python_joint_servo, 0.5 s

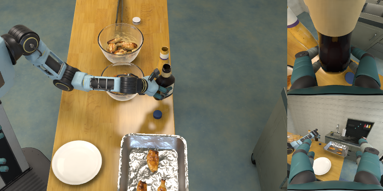R joints 19 12 7 140 78 -80 65, 418 -80 405, 44 90 -7, 90 -42 13, 112, tips 19 -66 131, 19 66 131, -19 66 131, -19 -66 131. L joints 11 20 23 96 -29 -80 139, 449 628 115, 16 80 -58, 97 -23 -5, 44, tips 19 30 130, 19 -30 131, -19 -30 131, -19 29 131. Torso joints 805. Camera 1116 -213 1438, -41 45 -79, 71 70 3
right.servo_j([0.324, 0.215, 0.128, 2.438, 1.353, -1.402, 1.133])
right.gripper.move(0.112)
right.move_thumb(0.019, -0.066, 0.131)
right.move_index(0.019, 0.066, 0.131)
right.move_middle(-0.019, 0.066, 0.131)
right.move_ring(-0.019, -0.066, 0.131)
left.servo_j([0.189, 0.349, 0.399, 1.676, -0.514, -1.402, 2.419])
left.gripper.move(0.044)
left.move_thumb(0.019, 0.030, 0.130)
left.move_index(0.019, -0.030, 0.131)
left.move_middle(-0.019, -0.030, 0.131)
left.move_ring(-0.019, 0.029, 0.131)
torso.move(0.805)

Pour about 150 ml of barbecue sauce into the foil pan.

right.servo_j([0.319, 0.215, 0.130, 2.440, 1.354, -1.402, 1.130])
left.servo_j([0.222, 0.451, 0.267, 1.753, -0.386, -1.446, 2.079])
left.gripper.move(0.029)
left.move_thumb(0.019, 0.004, 0.121)
left.move_index(0.019, 0.009, 0.113)
left.move_middle(-0.019, 0.010, 0.113)
left.move_ring(-0.019, -0.009, 0.114)
torso.move(0.806)
